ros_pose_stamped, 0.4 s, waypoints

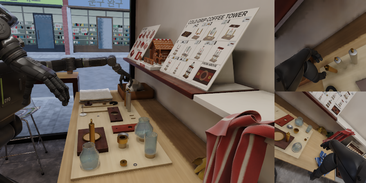R 360 -240 1096, 0 0 -100, 99 17 0, 96, tips 15 -12 123, 21 106 124, 4 106 125, -13 107 122, -28 104 102. L 547 604 934, 0 0 -100, -94 -34 0, 40, tips 15 -19 124, 23 -75 125, 6 -75 125, -10 -40 66, -22 -39 59. Base. Camera 642 -770 1281, 0 96 -27, 100 1 2
right_pose: {position: {x: 0.3602, y: -0.2403, z: 1.0957}, orientation: {x: 0.644, y: 0.765, z: 0.002, w: 0.000}}
right_gripper: {position: 0.0960}
right_thumb: {thumb_x: 0.0150, thumb_y: -0.0120, thumb_z: 0.1231}
right_index: {index_x: 0.0211, index_y: 0.1057, index_z: 0.1242}
right_middle: {middle_x: 0.0040, middle_y: 0.1062, middle_z: 0.1253}
right_ring: {ring_x: -0.0125, ring_y: 0.1067, ring_z: 0.1216}
right_little: {little_x: -0.0281, little_y: 0.1044, little_z: 0.1022}
left_pose: {position: {x: 0.5466, y: 0.6042, z: 0.9343}, orientation: {x: 0.819, y: -0.574, z: 0.000, w: 0.001}}
left_gripper: {position: 0.0405}
left_thumb: {thumb_x: 0.0150, thumb_y: -0.0194, thumb_z: 0.1239}
left_index: {index_x: 0.0234, index_y: -0.0747, index_z: 0.1250}
left_middle: {middle_x: 0.0061, middle_y: -0.0751, middle_z: 0.1247}
left_ring: {ring_x: -0.0099, ring_y: -0.0400, ring_z: 0.0661}
left_little: {little_x: -0.0216, little_y: -0.0391, little_z: 0.0592}
base: {forward: 0.0000, left: 0.0000, turn_left: 0.000}

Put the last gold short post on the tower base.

right_pose: {position: {x: 0.3599, y: -0.2405, z: 1.0957}, orientation: {x: 0.644, y: 0.765, z: 0.003, w: 0.000}}
right_thumb: {thumb_x: 0.0149, thumb_y: -0.0119, thumb_z: 0.1231}
left_pose: {position: {x: 0.5484, y: 0.6005, z: 0.8759}, orientation: {x: 0.819, y: -0.574, z: 0.000, w: 0.002}}
left_gripper: {position: 0.0407}
left_thumb: {thumb_x: 0.0151, thumb_y: -0.0192, thumb_z: 0.1239}
left_ring: {ring_x: -0.0100, ring_y: -0.0399, ring_z: 0.0652}
left_little: {little_x: -0.0216, little_y: -0.0393, little_z: 0.0586}
base: {forward: 0.0001, left: -0.0001, turn_left: 0.000}
